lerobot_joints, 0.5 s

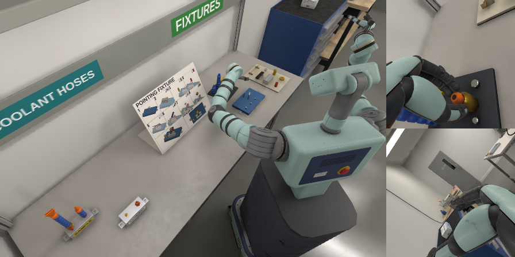R joints 72 37 6 127 114 136 -118, 502 -331 516, 98 8 17, 10 -99 -8, 81, tips 13 -10 103, 18 89 104, 3 90 105. L joints 67 33 -37 72 65 -85 53, 676 146 53, 0 0 -100, -99 17 0, 21, tips 13 -23 104, 20 -56 105, 5 -57 105. Torso joints 222. Base. Camera -357 584 982, 61 -12 -78, -19 -98 0
{"right_j1.pos": 72.0, "right_j2.pos": 36.9, "right_j3.pos": 6.5, "right_j4.pos": 127.3, "right_j5.pos": 114.2, "right_j6.pos": 136.0, "right_j7.pos": -117.6, "right_grip.pos": 100, "right_thumb_x.pos": 12.6, "right_thumb_y.pos": -10.3, "right_thumb_z.pos": 103.3, "right_index_x.pos": 17.8, "right_index_y.pos": 89.0, "right_index_z.pos": 104.3, "right_middle_x.pos": 3.4, "right_middle_y.pos": 89.6, "right_middle_z.pos": 105.3, "left_j1.pos": 67.2, "left_j2.pos": 33.2, "left_j3.pos": -36.8, "left_j4.pos": 71.7, "left_j5.pos": 65.3, "left_j6.pos": -84.7, "left_j7.pos": 53.3, "left_grip.pos": 26, "left_thumb_x.pos": 12.8, "left_thumb_y.pos": -22.9, "left_thumb_z.pos": 104.4, "left_index_x.pos": 19.7, "left_index_y.pos": -55.6, "left_index_z.pos": 105.4, "left_middle_x.pos": 4.9, "left_middle_y.pos": -56.5, "left_middle_z.pos": 105.0, "t1.pos": 222.3, "forward.pos": 0.0, "left.pos": 0.0, "turn_left.pos": 0.0}

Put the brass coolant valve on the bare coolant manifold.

{"right_j1.pos": 72.0, "right_j2.pos": 36.9, "right_j3.pos": 6.5, "right_j4.pos": 127.3, "right_j5.pos": 114.2, "right_j6.pos": 136.0, "right_j7.pos": -117.6, "right_grip.pos": 100, "right_thumb_x.pos": 12.6, "right_thumb_y.pos": -10.3, "right_thumb_z.pos": 103.3, "right_index_x.pos": 17.8, "right_index_y.pos": 89.0, "right_index_z.pos": 104.3, "right_middle_x.pos": 3.4, "right_middle_y.pos": 89.6, "right_middle_z.pos": 105.3, "left_j1.pos": 67.2, "left_j2.pos": 33.2, "left_j3.pos": -36.8, "left_j4.pos": 71.7, "left_j5.pos": 65.3, "left_j6.pos": -84.7, "left_j7.pos": 53.3, "left_grip.pos": 8, "left_thumb_x.pos": 12.9, "left_thumb_y.pos": -27.5, "left_thumb_z.pos": 104.5, "left_index_x.pos": 19.8, "left_index_y.pos": -47.4, "left_index_z.pos": 105.5, "left_middle_x.pos": 5.4, "left_middle_y.pos": -48.0, "left_middle_z.pos": 105.0, "t1.pos": 222.3, "forward.pos": 0.0, "left.pos": 0.0, "turn_left.pos": 0.0}
